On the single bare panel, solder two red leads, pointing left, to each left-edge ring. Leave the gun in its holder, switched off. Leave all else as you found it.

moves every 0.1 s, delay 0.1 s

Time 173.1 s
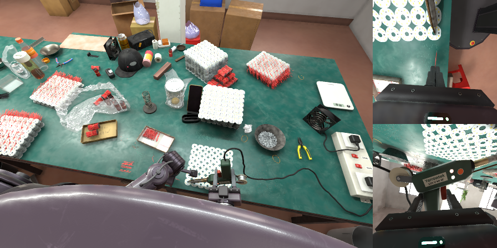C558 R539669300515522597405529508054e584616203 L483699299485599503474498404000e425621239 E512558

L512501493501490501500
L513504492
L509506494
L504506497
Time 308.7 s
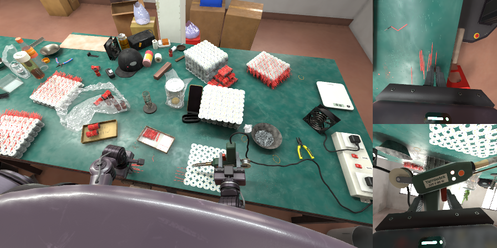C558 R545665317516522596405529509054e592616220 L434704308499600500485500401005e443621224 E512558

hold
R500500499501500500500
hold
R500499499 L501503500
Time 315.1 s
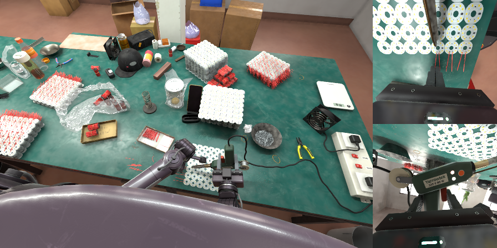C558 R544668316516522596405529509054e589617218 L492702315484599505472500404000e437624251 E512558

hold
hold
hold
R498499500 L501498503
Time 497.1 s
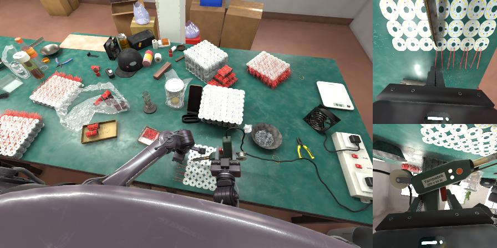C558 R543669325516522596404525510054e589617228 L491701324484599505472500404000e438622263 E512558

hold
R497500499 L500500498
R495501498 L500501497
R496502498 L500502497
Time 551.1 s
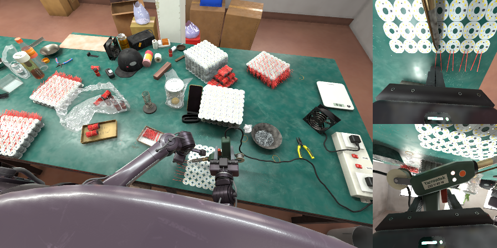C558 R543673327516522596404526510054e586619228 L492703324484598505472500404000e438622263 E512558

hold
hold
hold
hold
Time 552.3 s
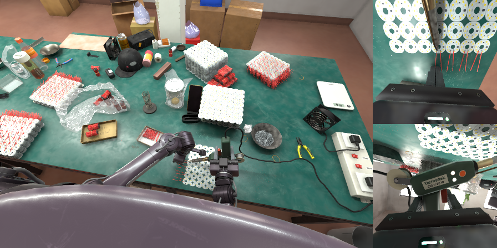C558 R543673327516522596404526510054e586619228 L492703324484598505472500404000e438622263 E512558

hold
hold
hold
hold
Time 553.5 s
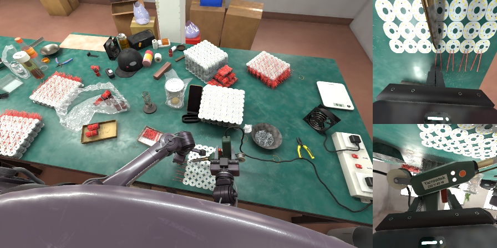C558 R544672327516522596404527510054e587618228 L492703324484599505472500404000e438622263 E512558

R505495498
hold
R500499499
hold
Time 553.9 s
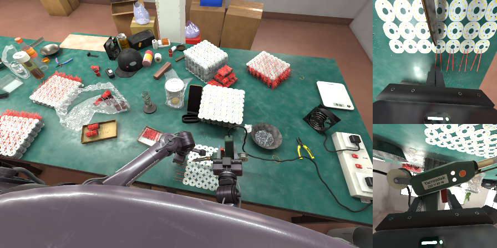C558 R546670327516522596404526510054e589617227 L492703324484598505471500404000e438622263 E512558

hold
hold
L500498500
L500496500
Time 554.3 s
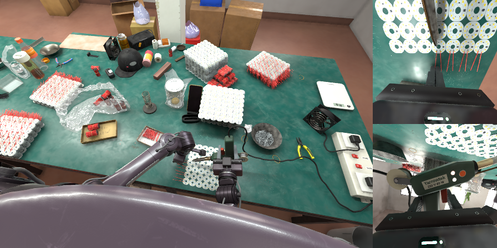C558 R546670327516522596404527510054e589617227 L492703324484599505471500404000e438622263 E512558

L498496500
L496498500
hold
hold
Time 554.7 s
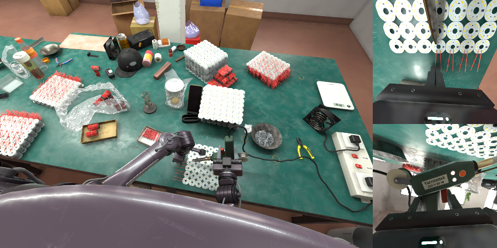C558 R546670327516522596404526510054e589617227 L491702324484599505471500404000e437622262 E512558

hold
hold
hold
hold
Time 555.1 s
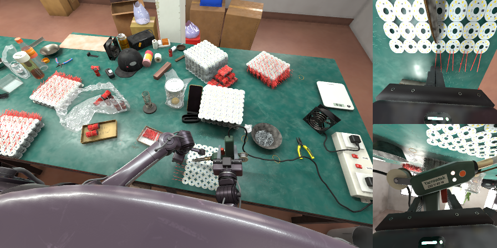C558 R546670327516522596404527510054e589617227 L491702324484598505471500404000e437622262 E512558

hold
hold
hold
hold
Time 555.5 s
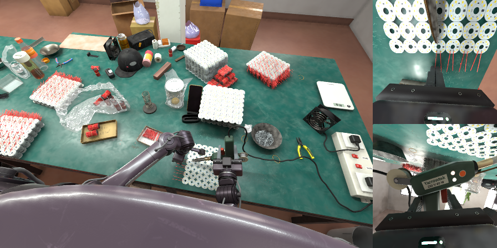C558 R546670327516522596404527510054e589617227 L491702324483598505471500404000e437622262 E512558

hold
hold
hold
hold
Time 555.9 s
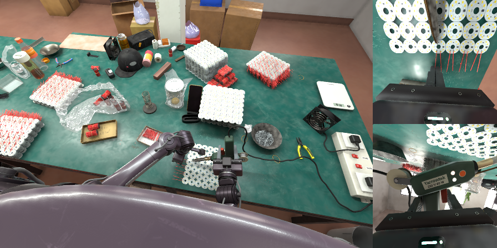C558 R546670327516522596404527510054e589617227 L491702324483598505471500404000e437622262 E512558

hold
hold
hold
hold
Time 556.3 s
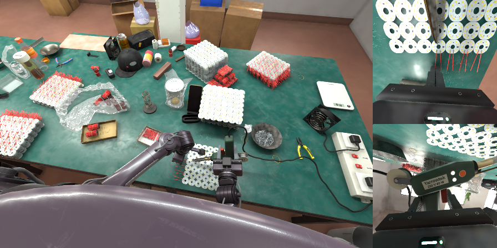C558 R546670327516522596404527510054e589617227 L491702324483598505471500404000e437622262 E512558

hold
hold
hold
hold
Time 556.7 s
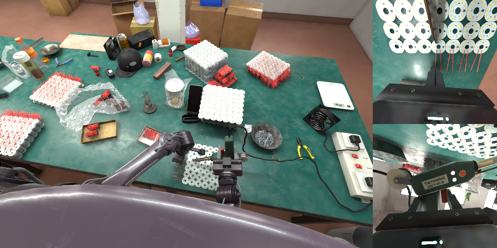C558 R546670327516522596404527510054e589617227 L491702324483598505471500404000e437622262 E512558

hold
hold
hold
L502501498
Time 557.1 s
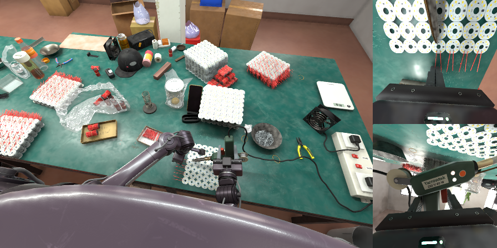C558 R546670327516522596404527510054e589617227 L491702324483598505471500404000e437622262 E512558

L503503497500500500514e503499506
L503502498500500500507
hold
hold
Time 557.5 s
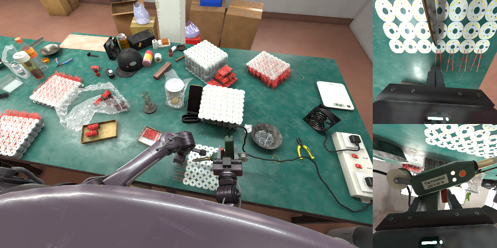C558 R546670327516522596404527510054e589617227 L492703324483598505471500404000e438622264 E512558

hold
hold
hold
hold
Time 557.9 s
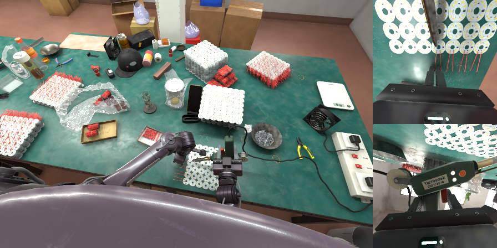C558 R546670327516522596404527510054e589617227 L492703324483598505471500404005e438622264 E512558

L499499499
R499500503 L499494500
R498501507 L497489499
R498501508 L486489496
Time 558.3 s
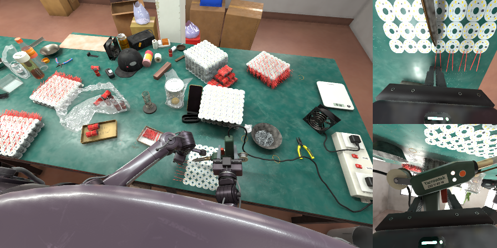C558 R546670327516522596404527510054e588617228 L492702324483598505471500404005e438622263 E512558

R498501508 L472491494
R498500508 L460496492499498498500
R498500507 L454500490499497496500
R499500504 L454501488499497496500e480497474
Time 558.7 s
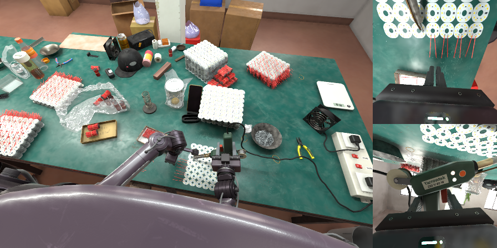C558 R545671332516522596404526510054e587618230 L481699321485599504473500404005e432623255 E512558

L456501488499496496500
L457501489499496497500
L457501490499496497500
L457500490499496496500
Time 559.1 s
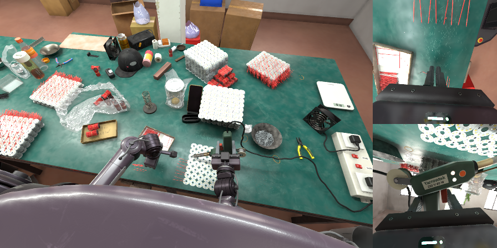C558 R545672333516522596404527510054e586618231 L462699317491600502478500402005e425621243 E512558

L458500489499496496500e496496482
L458502489499497497500e494496488
L458504491499497497500e494497492
L469506493
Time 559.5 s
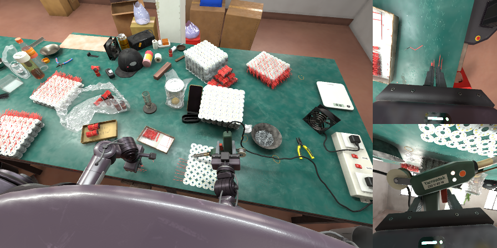C558 R545672333516522596404527510054e586618231 L442700313497600501484500401005e423619234 E512558

L482506496500499499500
L492506497
L497505498
L499503499
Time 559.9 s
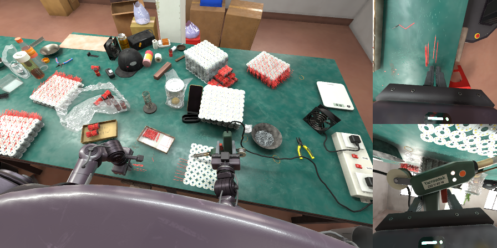C558 R545672333516522596404527510054e587618231 L433703311499600500485500401005e420618233 E512558

L500501498
hold
hold
hold
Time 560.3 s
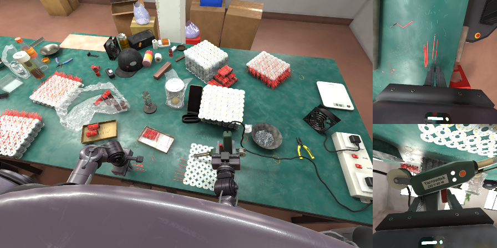C558 R545672333516522596404527510054e587618231 L432704310499600500486500401005e419618233 E512558

hold
hold
L501500499
hold
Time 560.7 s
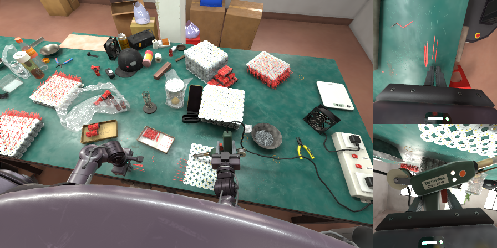C558 R545672333516522596404527510054e587618231 L432704310499600500485500401005e419618233 E512558

hold
hold
L501500499
L502502499
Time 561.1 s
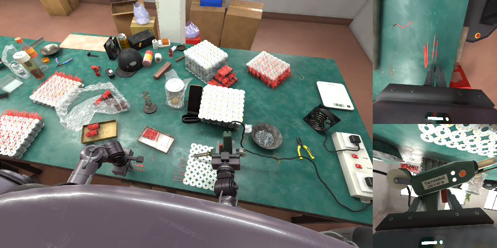C558 R545672333516522596404527510054e587618231 L433704310499600500485500401005e419618233 E512558

R501499499 L503502499
L504501499
L507501499500501500500
L509501498
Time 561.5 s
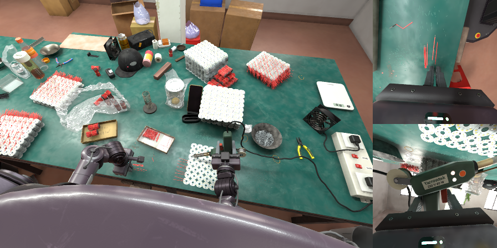C558 R546672333516522596404527510054e587618231 L433704311498600500486500401005e419618233 E512558

L511501497
L512501497
L512501496
L509501497
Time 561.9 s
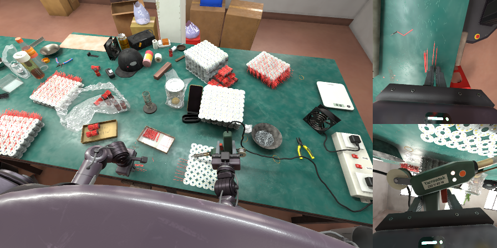C558 R546672333516522596404527510054e587618231 L437704310498600500485499401005e420618233 E512558

L507501497
hold
L501501499
hold
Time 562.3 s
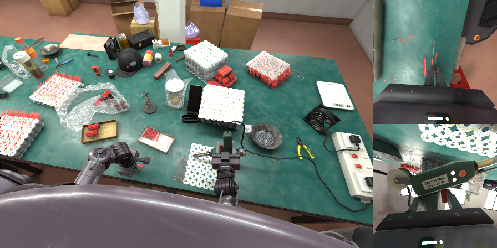C558 R546672333516522596404527510054e587618231 L439704310498600500485500401005e421618232 E512558

R500499499
hold
hold
L499501500
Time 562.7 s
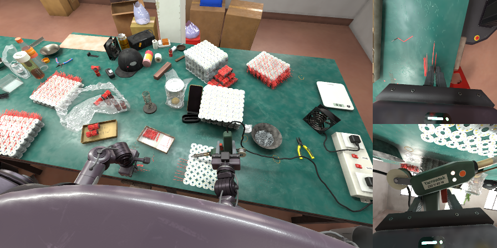C558 R546672333516522596404527510054e587618231 L439704309498600500485500401005e421618232 E512558

L498502500500500500495
hold
hold
hold
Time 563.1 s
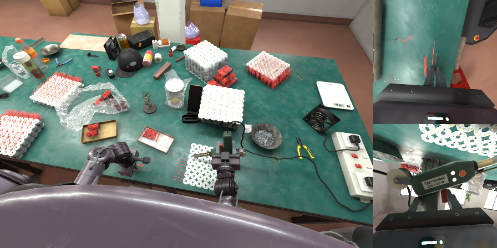C558 R545672333516522596404526510054e586618231 L439704310499600500484499401005e421618233 E512558

L499501500
L498498500
L500493501
L512488504501500500500
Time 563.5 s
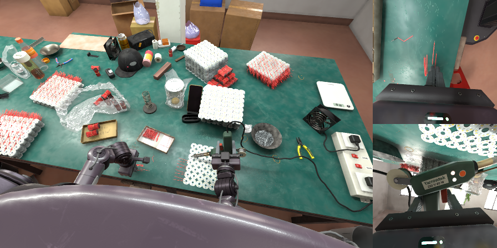C558 R545672333516522596404527510054e587618231 L439704310499600499485499401000e421618232 E512558

L525487508
L534490512500499502500e511506515
L539495515500499504500
L539498516501499504500
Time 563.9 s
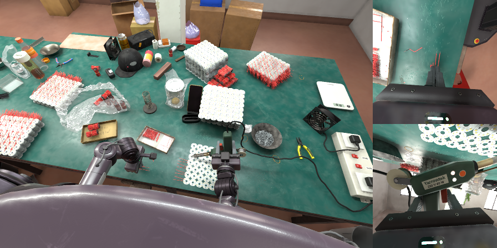C558 R546672333516522596404527510054e587618231 L449700314498600500485500401000e426620235 E512558

L540498516501499504500
L541498516501499504500
L542497517501499504500
L541497517501499504500
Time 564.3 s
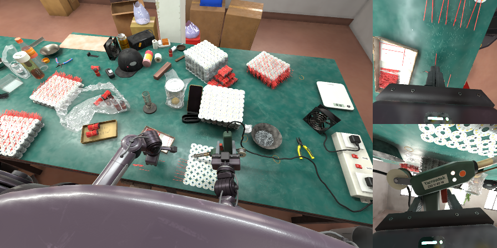C558 R545672333516522596404527510054e587618231 L467699321491600501487500401000e430623246 E512558

L539497517501499503500
L537498517501499503500
L536498514501499503500
L529501506501500502500
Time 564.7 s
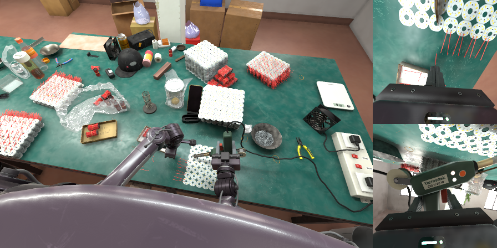C558 R545672333516522596404527510054e586618230 L484699329485599501489500401000e438623260 E512558

L519504497
L509505494
L503505494
L501504495
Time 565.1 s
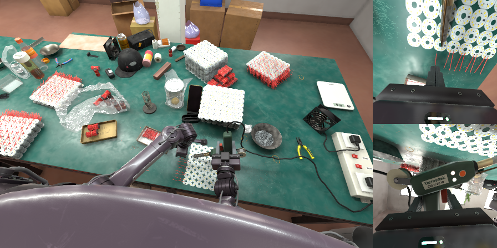C558 R545672333516522596404526510054e586618230 L493700330483598502489500401000e443622265 E512558

L500503496
L500502498
hold
hold
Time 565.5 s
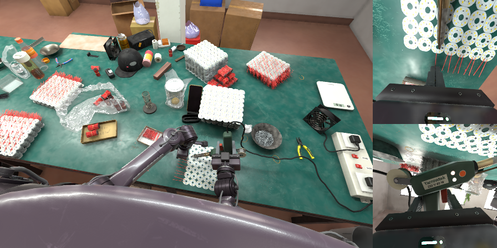C558 R545672333516522596404527510054e586618230 L494702329483599502489500401000e443622265 E512558

hold
hold
hold
L499499499
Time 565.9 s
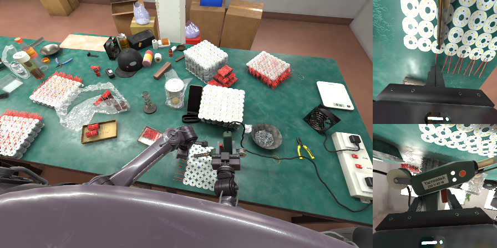C558 R545672333516522596404527510054e586618230 L494702329483599502489500401000e443622265 E512558

L498499499
hold
hold
hold
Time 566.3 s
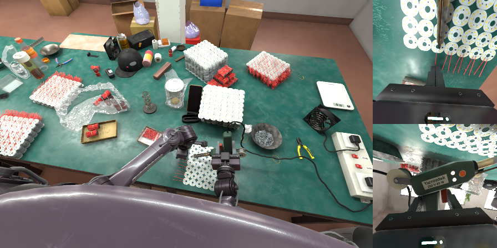C558 R545672333516522596404527510054e586618230 L493702329483599502489500401000e442622265 E512558

hold
hold
hold
hold
